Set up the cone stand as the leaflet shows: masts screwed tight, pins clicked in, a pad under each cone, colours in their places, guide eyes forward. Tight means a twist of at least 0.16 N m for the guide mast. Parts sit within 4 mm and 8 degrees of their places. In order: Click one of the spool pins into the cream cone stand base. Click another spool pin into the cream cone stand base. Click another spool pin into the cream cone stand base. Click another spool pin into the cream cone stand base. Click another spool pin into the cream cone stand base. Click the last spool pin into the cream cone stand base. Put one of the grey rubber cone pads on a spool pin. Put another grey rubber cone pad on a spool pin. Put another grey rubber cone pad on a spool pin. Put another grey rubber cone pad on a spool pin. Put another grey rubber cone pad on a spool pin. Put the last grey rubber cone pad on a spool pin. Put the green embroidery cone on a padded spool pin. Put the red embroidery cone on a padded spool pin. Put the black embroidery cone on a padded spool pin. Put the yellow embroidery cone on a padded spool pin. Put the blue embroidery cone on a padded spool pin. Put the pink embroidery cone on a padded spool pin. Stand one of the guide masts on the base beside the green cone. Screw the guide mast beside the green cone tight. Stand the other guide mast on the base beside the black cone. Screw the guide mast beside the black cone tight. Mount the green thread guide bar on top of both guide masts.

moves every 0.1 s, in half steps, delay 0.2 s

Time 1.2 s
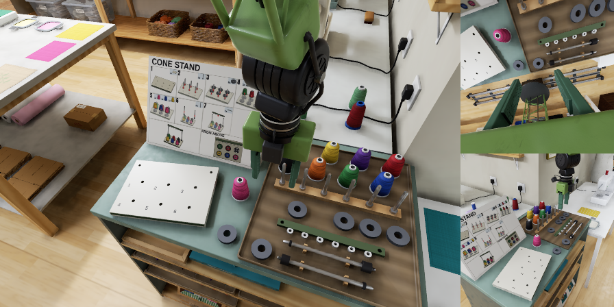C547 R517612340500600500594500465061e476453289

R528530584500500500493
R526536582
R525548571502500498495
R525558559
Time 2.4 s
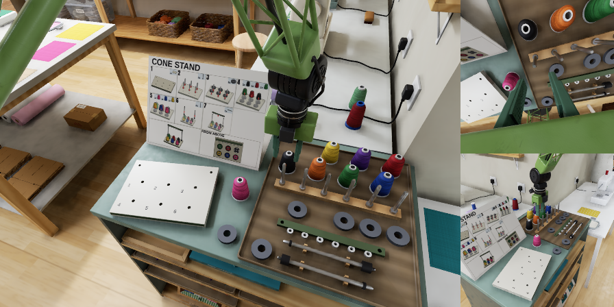C547 R528635371500600500594500465045e485482312

hold
hold
R500502502500500500497
R501514504
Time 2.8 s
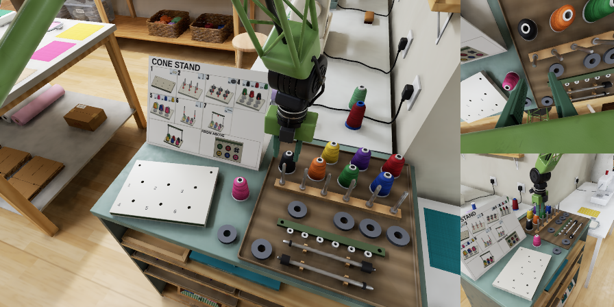C547 R528635371500600500594500465040e485482312

R502528509500500500494
R503548515
R504560517500500500494
R504570511
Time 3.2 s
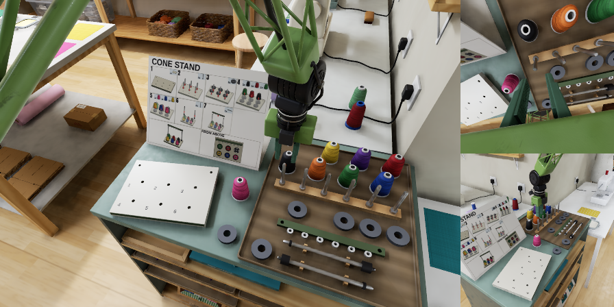C547 R529641373500600500594500465031e486486315

R503572505500500500497
R500558502
R500540502
R500520500
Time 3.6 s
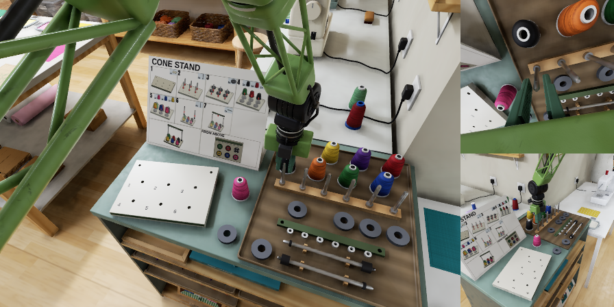C547 R529656374499600500594500465022e489497320

hold
hold
hold
R500500500502500500478
hold
